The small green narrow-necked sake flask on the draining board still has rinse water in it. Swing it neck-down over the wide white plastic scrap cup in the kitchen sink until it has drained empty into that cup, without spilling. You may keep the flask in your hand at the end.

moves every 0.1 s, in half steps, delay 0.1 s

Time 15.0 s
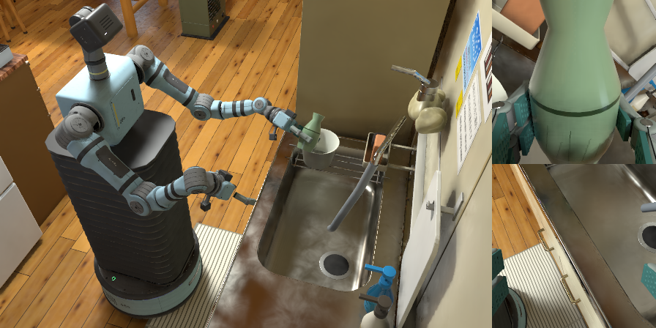C545 R489768490550573548569500428120e416764479 L552770552573517434462430439066e452771604

hold
L497498497492498507500
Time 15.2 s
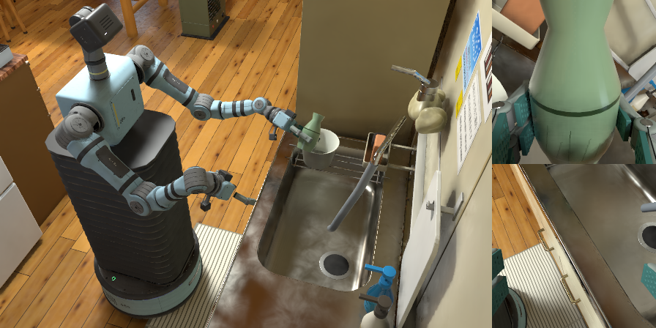C545 R489768490550573548569500428120e416764479 L552770552573517434462430439066e452771604

L495498491484496515500
L494500487477496520500
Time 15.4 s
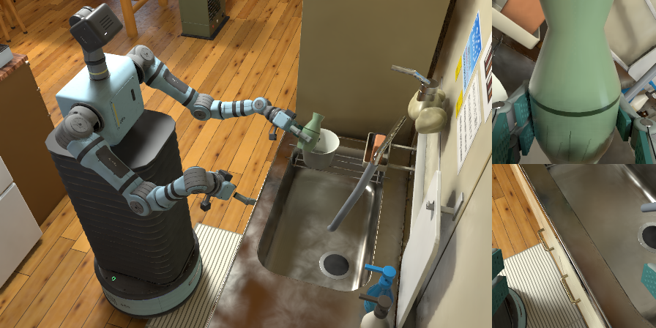C545 R489768490550573548569500428120e416764479 L552770552573517434464428440065e452771604

L494500487475494522500
L495500489474494523500
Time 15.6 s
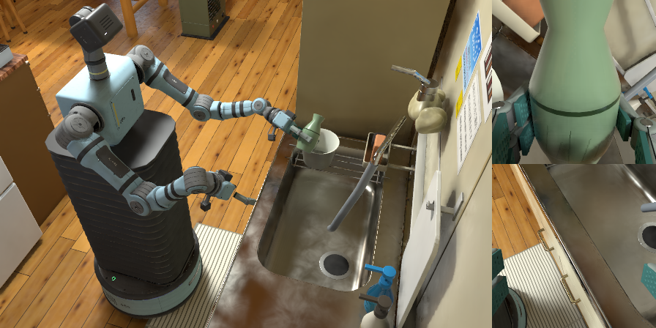C545 R489768490550573548569500428120e416764479 L551770550573517434470421446065e452771603

L496496489474494523500
L498496488472492525500
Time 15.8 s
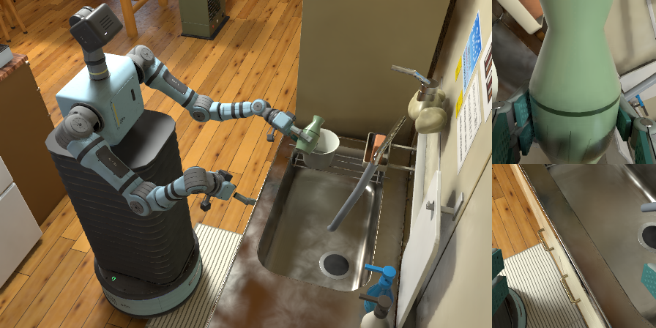C545 R489768490550573548569500428120e416764479 L551771549573517434479414454065e451772602

L499496490472492525500
L500496494474492523500
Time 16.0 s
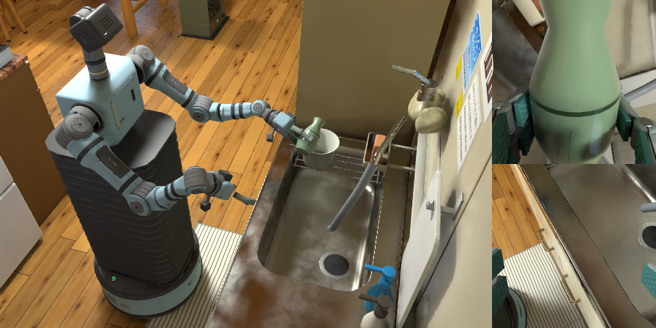C545 R489768490550573548569500428120e416764479 L551770548574517434488408463065e451772601

L502494493475492522500
L505494494474490523500
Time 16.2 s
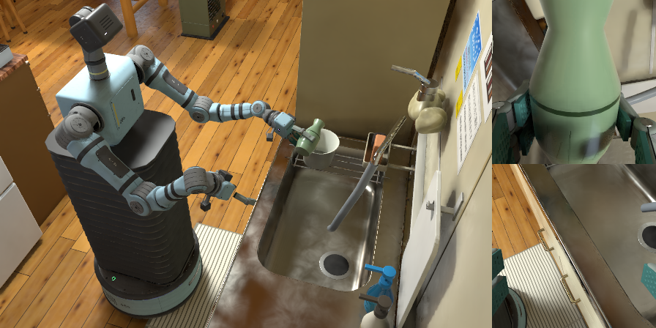C545 R489768490550573548569500428120e416764479 L551770547574517435498404472065e451771601

L507492496474490523500
L508490498474490523500
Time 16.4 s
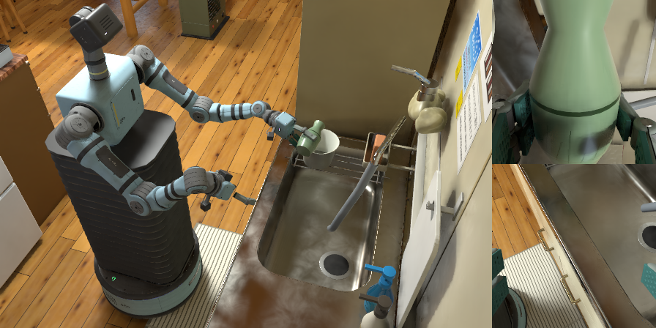C545 R489768490550573548569500428120e416764479 L551770546575517436507402482065e451771600

L510488499473490521500
L511486501473488521500
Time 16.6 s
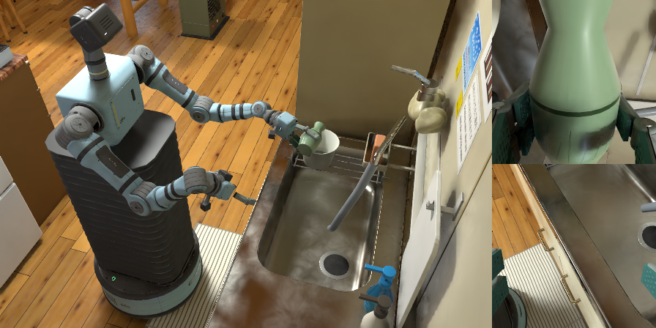C545 R489768490550573548569500428120e416764479 L552769546575518437516402492065e452770599

L512486505473488521500
L514486506473488521500
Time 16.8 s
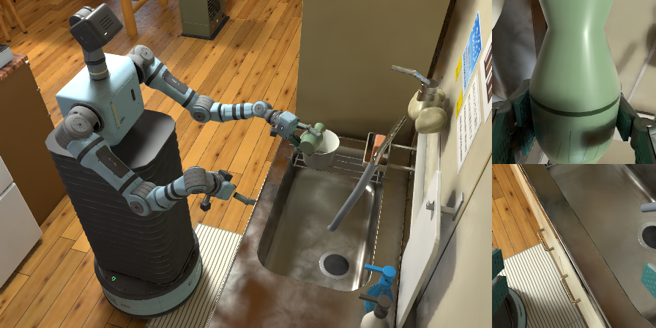C545 R489768490550573548569500428120e416764479 L554768546577517438524403503065e453769598

L517486507471488521500
L518486509471488521500
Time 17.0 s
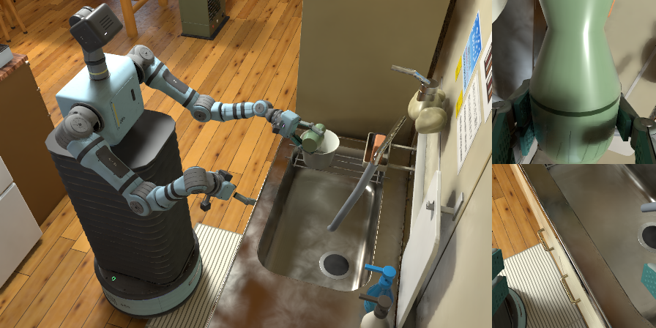C545 R489768490550573548569500428120e416764479 L555766547578517439531406514065e454768598

L516486512473488521500
L517486514472488519500
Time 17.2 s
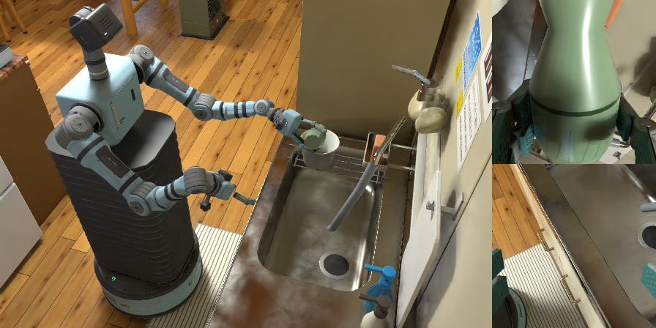C545 R489768490550573548569500428120e416764479 L557765547579517441538411526065e455766598

L517486516472488519500
L518486517470490520500
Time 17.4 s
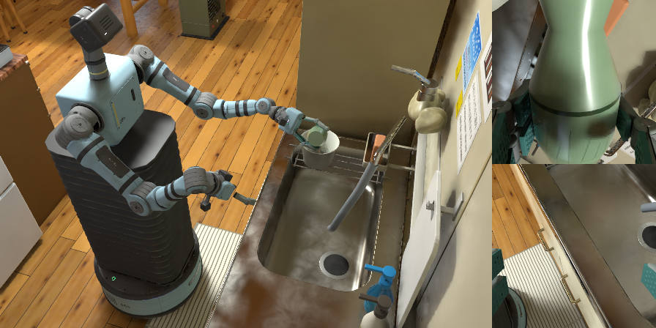C545 R489768490550573548569500428120e416764479 L559764549580517443543417536065e456765598

L519488519472490519500
L519488521472488517500
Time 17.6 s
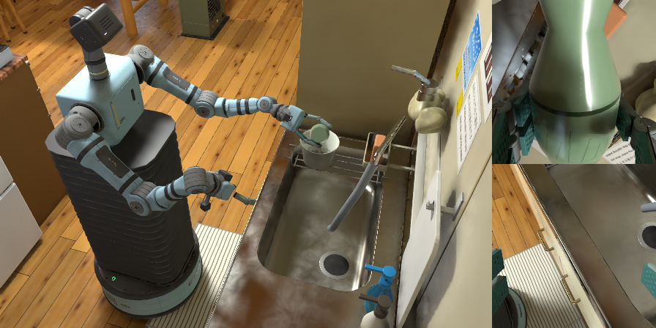C545 R489768490550573548569500428120e416764479 L561763551581517444548426547065e457763598

L519488521470488520500
L518488524470488518500
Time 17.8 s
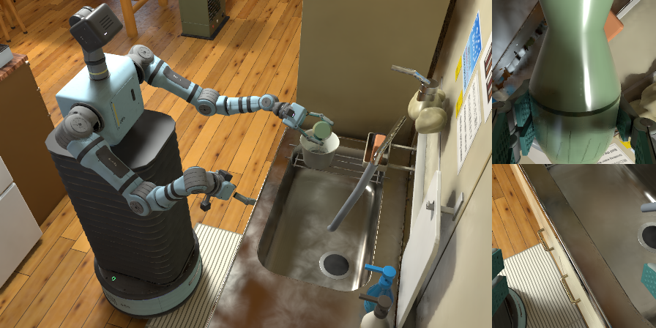C545 R489768490550573548569500428120e416764479 L563761553582516445550435556065e458761599

L518488524470490518500
L516490526470490518500
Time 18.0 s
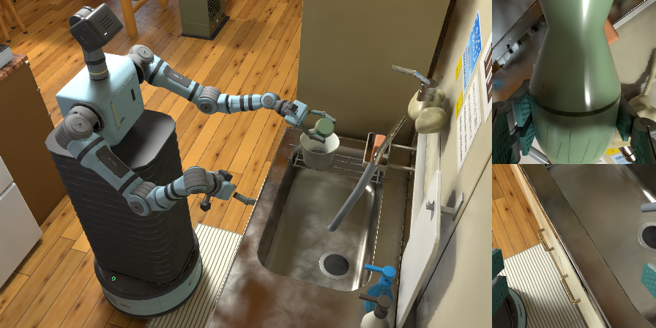C545 R489768490550573548569500428120e416764479 L565760555583516447552445565065e460760600

L516490526470490518500
L516492526470490518500
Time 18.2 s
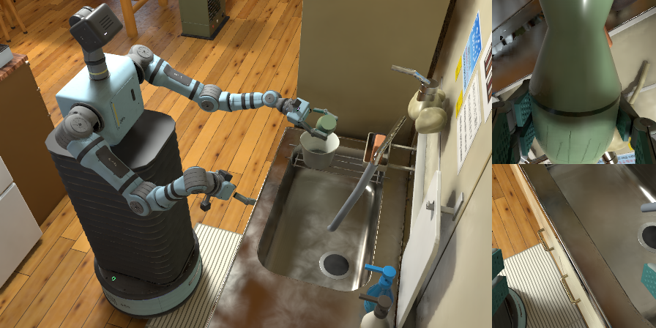C545 R489768490550573548569500428120e416764479 L567759558584515448553457573065e461758601

L516494526472492517500
L513494523476492516500
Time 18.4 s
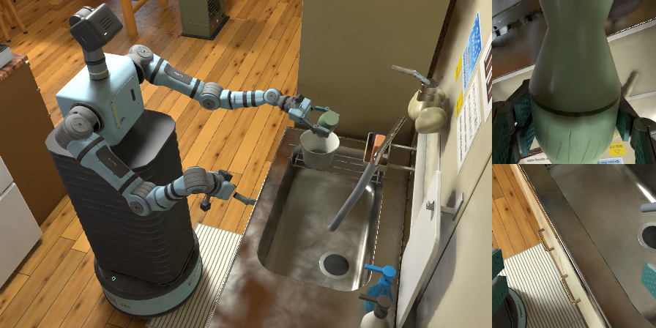C545 R489768490550573548569500428120e416764479 L569758561585515449553470579065e462756602

L510496518481494512500
L505496509
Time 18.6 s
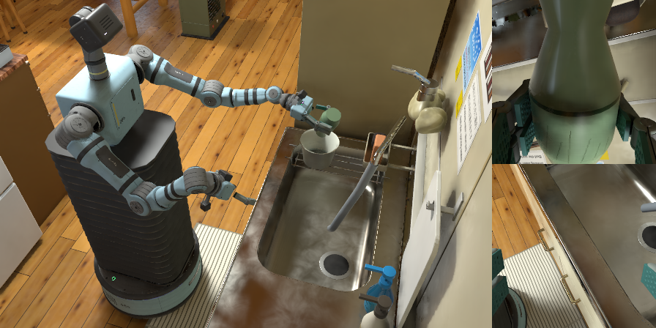C545 R489768490550573548569500428120e416764479 L571758563585515450552481583065e463755603

hold
L500500500500500500500
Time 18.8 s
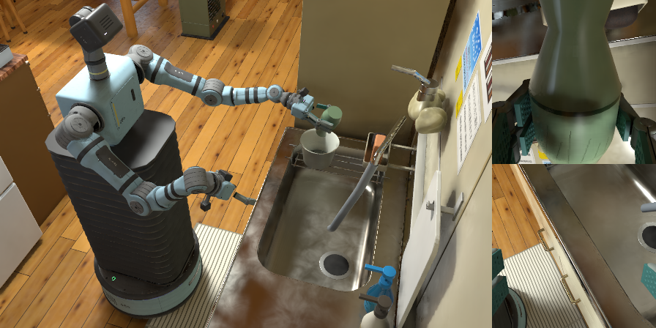C545 R489768490550573548569500428120e416764479 L572758564585515450552486584065e463754604

hold
hold
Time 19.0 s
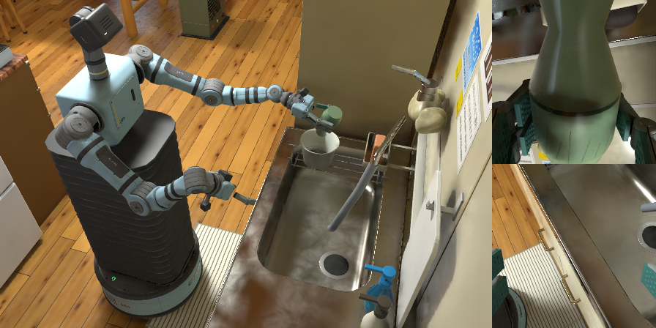C545 R489768490550573548569500428120e416764479 L572758564585515450552486584065e463753604

L498498501
L498498501502500499500
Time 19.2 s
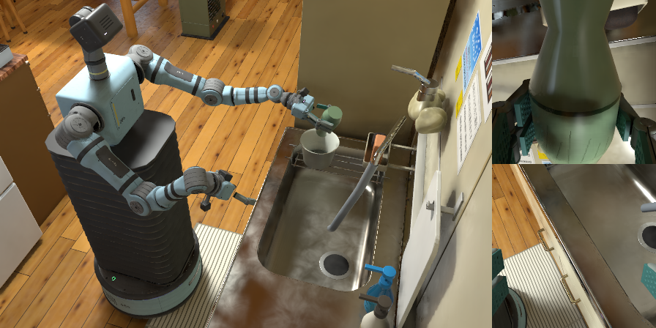C545 R489768490550573548569500428120e416764479 L572758564585515450552486584065e463753604

L498498501513502494500
L498498501527504485500
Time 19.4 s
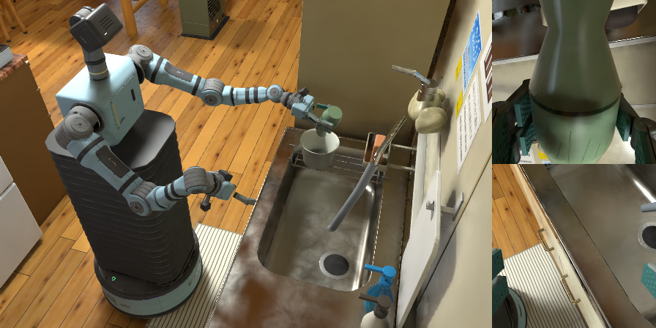C545 R489768490550573548569500428120e416764479 L572758564585515450552485584065e463753604

L500498500546508473500
L500500500562512462500
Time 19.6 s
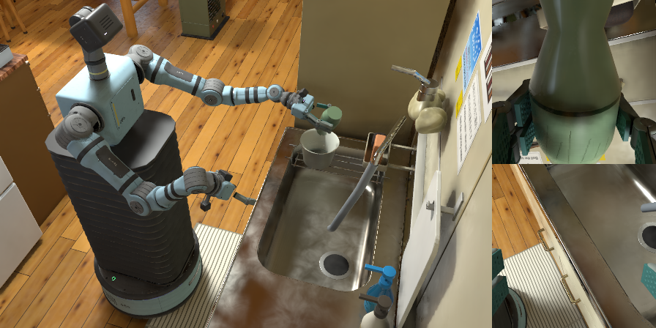C545 R489768490550573548569500428120e416764479 L572758565585516451552475582065e463754604

L498498501576516456500
L498500501585516451500
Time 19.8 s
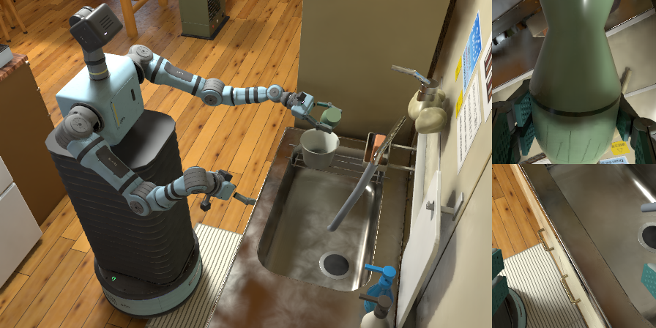C545 R489768490550573548569500428120e416764479 L572758564586515451550450571065e463753603

L500498500590516447500
L499498498592518446500
